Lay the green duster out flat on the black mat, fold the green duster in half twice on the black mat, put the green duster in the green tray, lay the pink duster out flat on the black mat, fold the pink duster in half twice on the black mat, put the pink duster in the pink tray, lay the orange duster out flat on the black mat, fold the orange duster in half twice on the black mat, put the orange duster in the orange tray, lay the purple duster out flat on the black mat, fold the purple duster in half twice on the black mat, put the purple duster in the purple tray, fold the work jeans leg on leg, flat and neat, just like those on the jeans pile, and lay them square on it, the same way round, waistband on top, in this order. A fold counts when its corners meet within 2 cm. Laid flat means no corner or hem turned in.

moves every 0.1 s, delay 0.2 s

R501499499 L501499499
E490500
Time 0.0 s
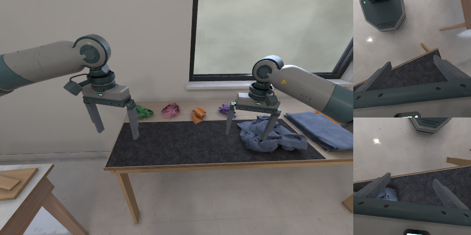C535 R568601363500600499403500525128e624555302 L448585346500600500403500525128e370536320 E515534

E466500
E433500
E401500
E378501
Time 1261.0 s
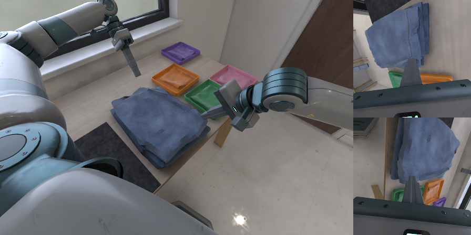C552 R524603333458581540441442556000e632562276 L455602389537583458446556563000e384554347 E532552

hold
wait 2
R495499494 L497498494
R489498489499500499500e492493509 L494498490
R482497483498500498500 L489497483
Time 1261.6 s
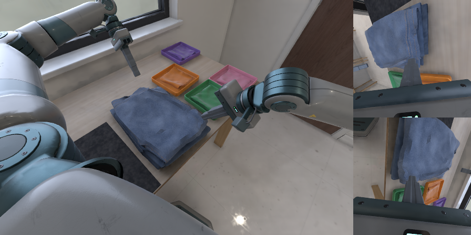C552 R524603333457581540441442556000e632562276 L454602390536583458446556563000e383554347 E532552

R478496479497500497500 L485497478
R476497477497500496500 L484498476
R476498475497500496500 L483499475
R475499474497500496500 L483499475500500501500
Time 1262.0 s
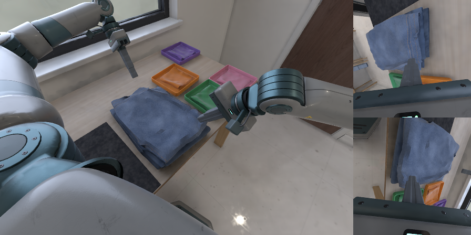C552 R518602328459583538440444558000e627559281 L451602385536583458446555563000e378553342 E532552

R475500475497500497500 L483499475
R478501480497500498500 L486500478501500501500
R483501485498500498500 L489501483
R490500491 L494500489
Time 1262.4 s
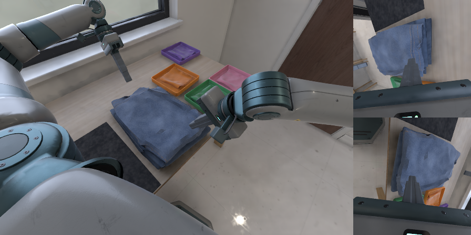C552 R511602320463586535438449559000e619556288 L446602377536584458445555563000e372552335 E532552

hold
hold
L500499498
hold
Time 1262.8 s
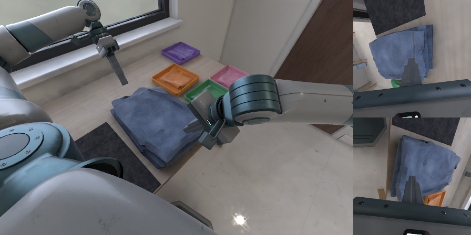C552 R507603318464587534437450560000e616555290 L444602374536584459445554564000e370552333 E532552

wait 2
R496500496499500500500 L502500496
R492501493499500499500 L504501494
R487502491498500498500 L507503489501500501500
R483504489498500498500 L509505486
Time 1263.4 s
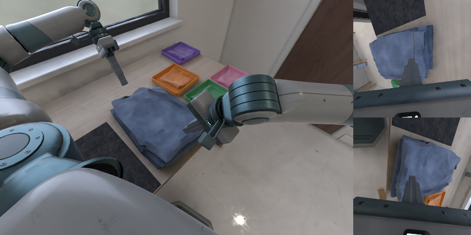C552 R507603317464587534437451560000e615555291 L444603374535584459445554564000e370552333 E532552

R482506489498500498500 L511507484502500502500
R482509489497500497500 L511510483
R484511490497500497500 L512512483502500501500
R485513491 L512513484502500501500
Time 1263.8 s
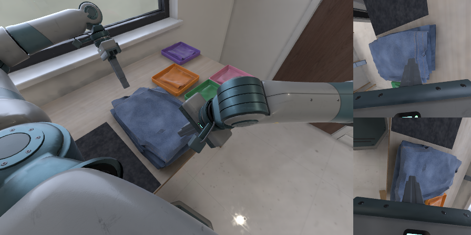C552 R502605315466589532436454561000e608555295 L447605370534585460445553564000e369552332 E532552

R487515493498500498500 L510513486
R490519494 L508514489501500501500
R494521495 L505517493501500501500
R496522495 L503520496
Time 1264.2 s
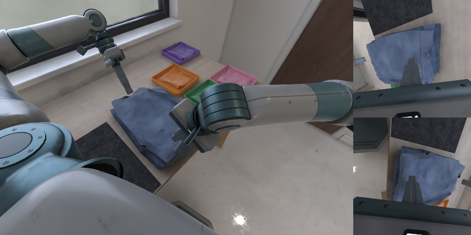C552 R497609312469590529435457563000e602557298 L450609366533586462444551565000e368552331 E532552

R499522496 L501521498
R500520496 L500521500
R501517497 L499518500
R501513497 L500513501
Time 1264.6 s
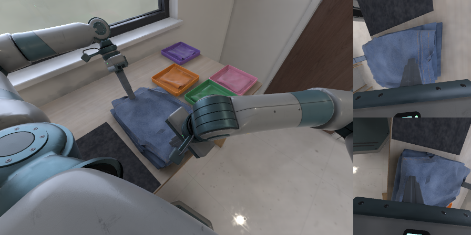C552 R496616311469591528435458563000e601562298 L451615365533587462444550566000e368553331 E532552

L500508500
hold
R500503498499500499500
hold
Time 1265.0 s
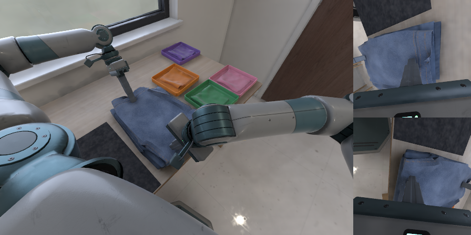C552 R496620311469590529435457563000e602565298 L451619365533586462444550566000e369554332 E532552

hold
hold
hold
R501495498 L500496500
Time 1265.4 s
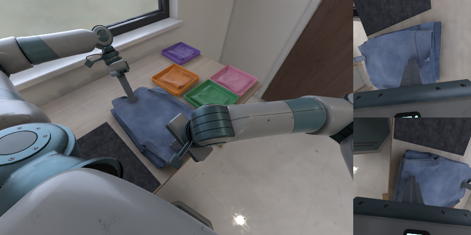C552 R496620311469591529434458563000e601565299 L451619365533586462444550566000e369554332 E532552

R501487499 L500489500
R501477500500500500500 L500480500
R502470503 L501472501
R506468511501500501500 L506469501
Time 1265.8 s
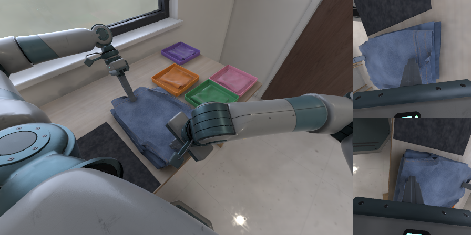C552 R496617311470591528434458563000e601562298 L451617365533586462444550565000e369553332 E532552

R509471520e514478495 L512471502
R512477528501500502500 L519476504
R513482532502500502500 L523480505
R513488533 L527486506
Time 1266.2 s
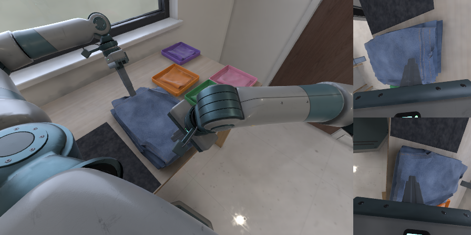C552 R498609316469590529435457563000e604557298 L454610366533587462443550566000e370553334 E532552

R513492534502500501500 L529489506
R511495535 L530494506
R511497536501500501500 L530497506
R509499536501500501500 L531499505
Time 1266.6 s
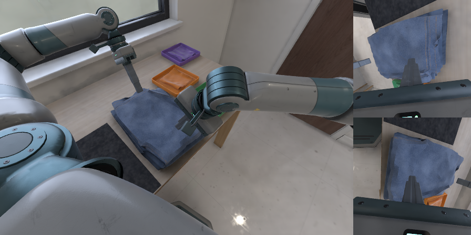C552 R502607327467590530435456562000e608556295 L462607369532587462444550566000e376554340 E532552

R508500537 L531500505e523502521
R506501538 L531501505
R505501538501500501500 L530502506
R504501537 L529505504
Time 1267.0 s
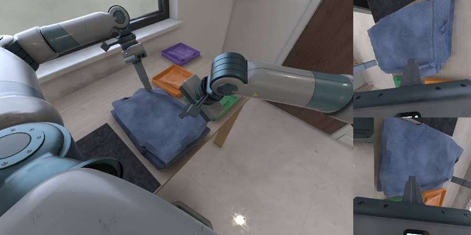C552 R504607339467589530435455562000e609556295 L472606371532587462444550566000e382555346 E532552

R504504535 L526509503
R502512529 L521516501
R501520523 L515522501
R501528514 L509527500
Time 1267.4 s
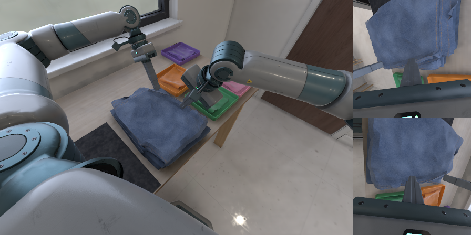C552 R505608351466589530436454562000e606557296 L480608372532587462444550566000e388555350 E532552

R501532508 L505529500
R501529502 L503526500
R501522500 L502519500
R501513500 L501511499
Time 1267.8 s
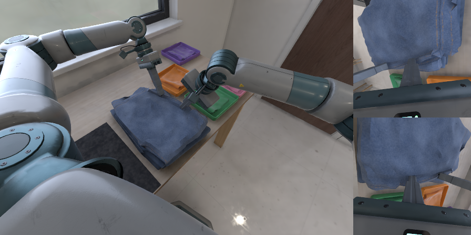C552 R505617355466589531436454561000e605563296 L482617373532587462444550566000e390559351 E532552

R501507499501500500500 L501505499
hold
hold
hold
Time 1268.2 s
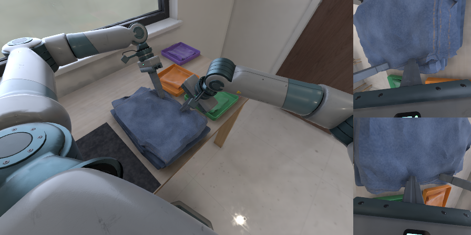C552 R505620355466589531436454561000e605566296 L483620373533587462444550566000e390560352 E532552

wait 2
R501494499 L501492499
R501486499 L502483500
R502475498 L501472500
R503466497 L500463501e502486503
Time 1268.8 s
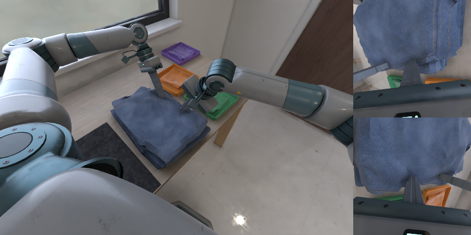C552 R505619355466589531436453561000e606565296 L483619373533587462444550566000e391559352 E532552

R507461494 L495460506501500501500
R512461491 L491461512
R517466488 L486466521501500501500
R522471486 L482472527501500501500
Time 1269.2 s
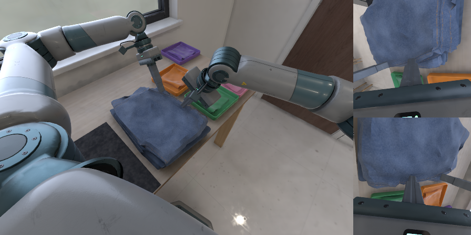C552 R507608354466589532436454561000e607557295 L482608375532587463443549566000e391554352 E532552

R526477485 L479478532502500501500
R528480484 L478483534
R525486486 L481487529
R520491488 L485491521501500501500
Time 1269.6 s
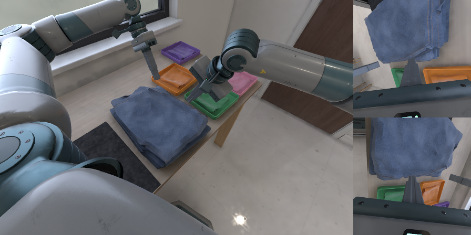C552 R514599351466588532436453561000e614552291 L476599384532588464443548566000e392551353 E532552

L491495511
R506497495 L496497505
hold
hold
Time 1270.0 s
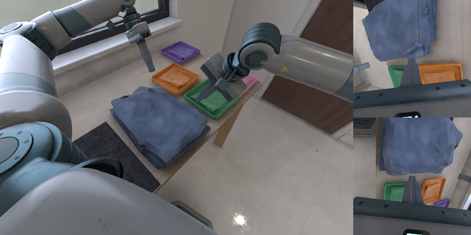C552 R519597347466589532436453561000e618551288 L472596390531588464443547567000e393551354 E532552

hold
R505497496500500500540 L494501503498500499540
R511495492499500499540 L487504508496500497540
R518492487498500498540 L478508513494500495540
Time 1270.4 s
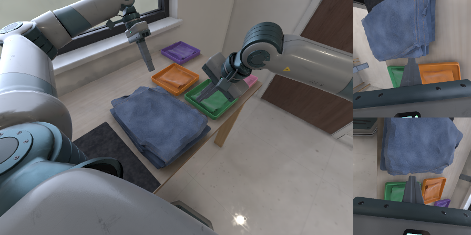C552 R520597347466589531436454561000e619551288 L471596391531588464443547567000e393551354 E532552

R523489484498500497521e515488488 L472511516492500493522
R527488481497500497500 L469515516490500492500
R531488479497500497500 L469518514489500490500
R535490477496500496500 L472522510487500489500
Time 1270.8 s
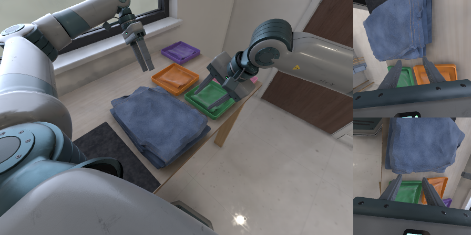C552 R525595344468590530435456562060e623549284 L465600395536583458446555563062e393553353 E532552

R538490476495500495500 L474524506486500488500
R539489476494500494500 L476527502485500487500
R537489476494500494500 L478530498485500487500
R531490480495500495500 L483527495488500489500
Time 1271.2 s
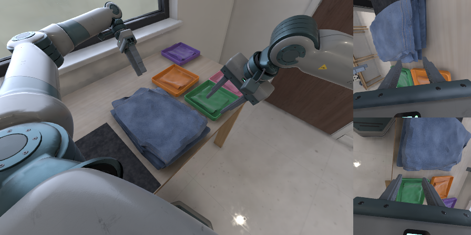C552 R536593337472592526433461564060e630546278 L456608399546571447454570554062e396559355 E532552

R524493485496500496500 L488521494491500492500
R515496491 L494512495
L497506496497500498500
R503499497499500499500
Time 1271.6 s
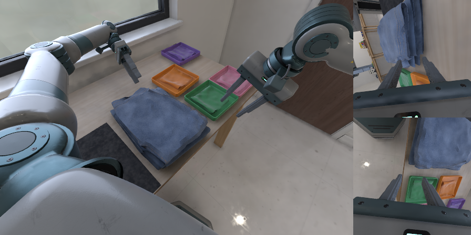C552 R546590332477595522431468565060e634543274 L450617398553557438463582544062e400566356 E532552

hold
hold
R500499499
R499499499500500500460
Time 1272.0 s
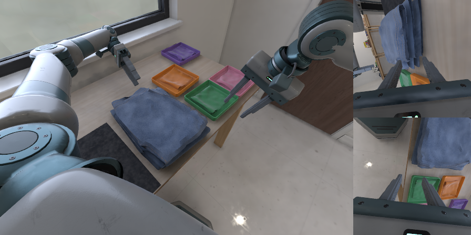C552 R547590331478595521431470566060e634542274 L450618398554556437464583542062e400567357 E532552

R494501502501500501460
R487503505501500501460
R478507509501500502479
R471510512502500502500
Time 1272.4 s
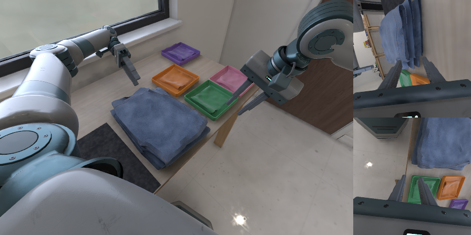C552 R546591332477595521431469566012e633543275 L450618398554556437464583542062e400567357 E532552

R467514513502500502500
R466516513503500502500
R466517514503500502500
R466518515503500502500
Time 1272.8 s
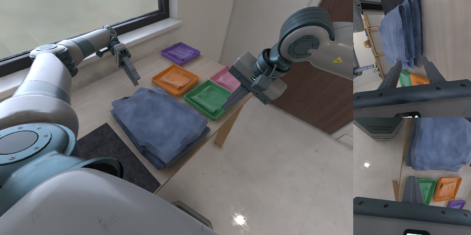C552 R537594336476595522432467565000e627546281 L450618398554556437464583542062e400567357 E532552

R466519515503500503500
R465519514
R465519512503500503500
R466519510
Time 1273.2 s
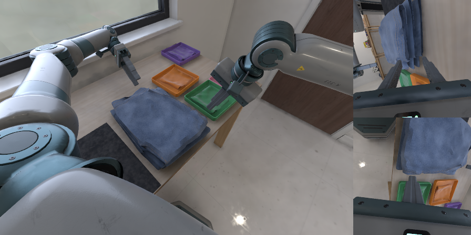C552 R526600341473593524432464564000e620551287 L450618398554556437464583542062e400567357 E532552

R468522508503500503500
R471525507503500503500
R478530505
R486534503
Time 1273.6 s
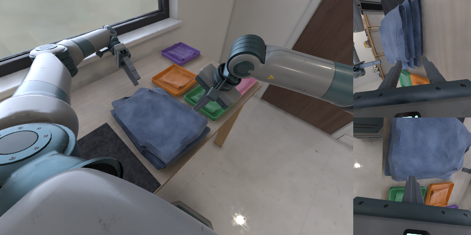C552 R516607344471592526433461563000e613556292 L450618398554556437464583542062e400567356 E532552

R493530500
R497524499501500501500
R499514498
hold
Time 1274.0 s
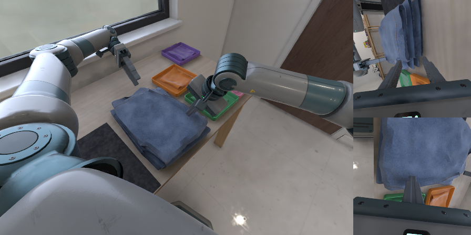C552 R511617345470591528434459563000e610563293 L450618398554556437464583542062e400567356 E532552

hold
hold
hold
R502500498
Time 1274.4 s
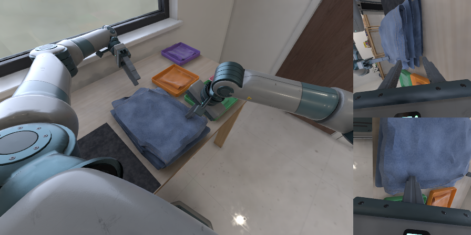C552 R511620345469591528434458563000e610565293 L450618398554556437464583542062e400567357 E532552

R503499496
R504499494
R505499492
R506499492
R506499492
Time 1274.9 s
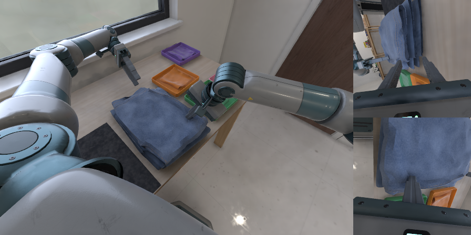C552 R511619344469591528434458563000e612565292 L450618398554556437464583542062e400567356 E532552

R506499492
R505500493
R504500495
hold
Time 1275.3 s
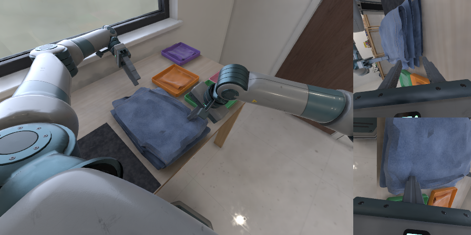C552 R513619342469591529434458563000e614565291 L450618398554556437464583542062e400567357 E532552

hold
hold
R502500497
R502500495
R503500494
